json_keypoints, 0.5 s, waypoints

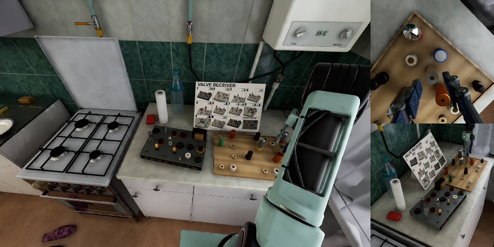R 539 -321 112, 0 0 -100, -58 -81 0, 44. Base. Camera 2 143 712, 72 7 -69, 10 -100 0
{"arm": {"points": [539.2, -320.4, 232.0, 557.4, -294.8, 111.9, 520.5, -346.5, 112.1]}, "base": [0.0, 0.0, 0.000]}

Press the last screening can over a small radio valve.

{"arm": {"points": [538.2, -319.4, 187.0, 556.5, -293.8, 66.9, 519.5, -345.5, 67.1]}, "base": [-0.2, 0.0, 0.000]}
